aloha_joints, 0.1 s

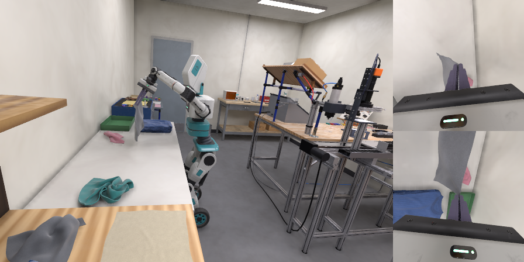R joints 125 28 -90 86 -84 94 -32, 549 -125 1198, 48 0 -88, 88 0 48, 3. L joints 132 48 -100 89 99 -90 -49, 549 280 1197, 48 0 -88, 88 0 48, 4. Torso joints 334. Base. Camera 397 1733 1455, -19 -94 -29, -98 17 9
[2.310, 0.841, -1.748, 1.562, 1.727, -1.576, -0.861, 0.03, 2.189, 0.486, -1.571, 1.499, -1.475, 1.634, -0.559, 0.02, 0.334, 0.000, 0.000, 0.000]

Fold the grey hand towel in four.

[2.259, 0.819, -1.763, 1.515, 1.683, -1.504, -0.886, 0.00, 2.145, 0.467, -1.594, 1.444, -1.528, 1.579, -0.598, 0.00, 0.333, 0.000, 0.000, 0.000]
